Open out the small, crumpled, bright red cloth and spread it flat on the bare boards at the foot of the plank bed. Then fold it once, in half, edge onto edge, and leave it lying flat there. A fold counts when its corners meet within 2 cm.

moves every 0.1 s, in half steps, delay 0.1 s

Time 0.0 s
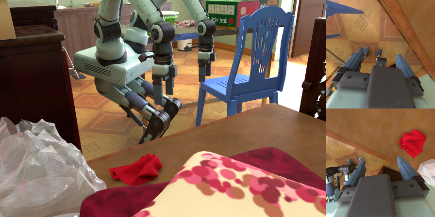C524 R499598491500600500462500408094e458494535 L547606577500600500462500408094e514500624

hold
R500504500 L500504500
R500516500e504516501 L500516500e503516502
R500534500e508532503 L500534500e505534504
R500552500e511548506 L500552500e508550503
R500562500e513556502 L500564500e510560500
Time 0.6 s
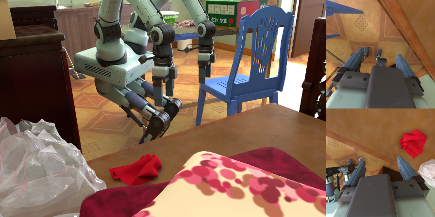C524 R498600491500600500462500408094e459496535 L547609577500600500462500408094e514502624

R500564500e512556501 L500564500e510560500
R503558500e509554502 L500558500e509556502
R501554498e508552503 L502552501e508552503
R500552500e508550503 L501552498e508552503
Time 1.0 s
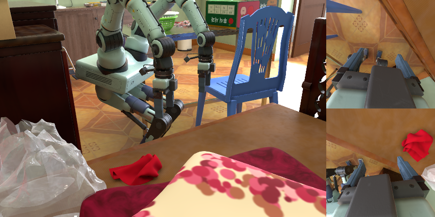C524 R499611491500600500462500408094e461506535 L547620577500600500462500408094e516512624

R500552500e508550503 L501552498e508550503
R500548500e506546505 L501548498e506548502
R500548500e508546503 L500548500e506546502
R500544500e506542505 L499544502e506542502
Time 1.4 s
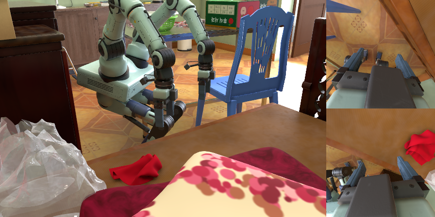C524 R499620491500600500462500408094e462514536 L547629577500600500462500408094e517521625

R499536502e505534504 L499536502e505534504
Re502520504 L498520499e503520502
hold
R500502500
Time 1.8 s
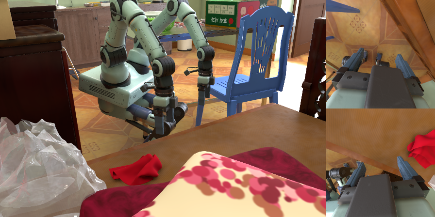C524 R498627491500600500462500408094e463521537 L547635577500600500462500408094e518527625

hold
hold
R465496476500514500460
R429490454500530500460
R402488434500542500460
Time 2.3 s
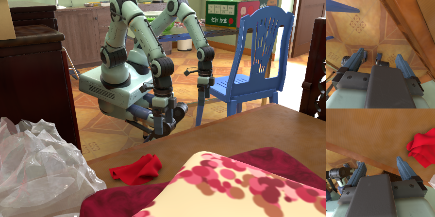C524 R496626489500600500458500409074e463521537 L547636577500600500462500408094e518528625

R399490428500546500482
R402494424500550500500
R403498419500552500500
R410502420500552500500
